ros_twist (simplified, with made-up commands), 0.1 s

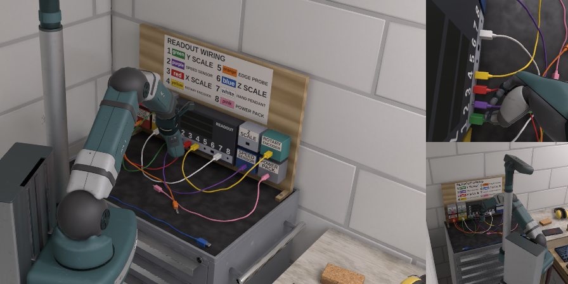R 136 696 62, -23 80 -55, 38 -45 -81, 7, tips 15 20 124, 20 45 118, 5 40 64. Base. Camera 471 -1155 1118, -10 87 -48, 99 15 6

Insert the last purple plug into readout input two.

twist: {linear: {x: 0.000, y: 0.000, z: 0.000}, angular: {x: 0.00, y: 0.00, z: 0.00}}
gripper: {position: 0.006}
thumb: {thumb_x: 0.000, thumb_y: 0.000, thumb_z: 0.000}
index: {index_x: 0.000, index_y: 0.000, index_z: 0.000}
middle: {middle_x: 0.000, middle_y: 0.000, middle_z: 0.000}
cmd_vel: {linear: {x: 0.000, y: 0.000}, angular: {z: 0.00}}
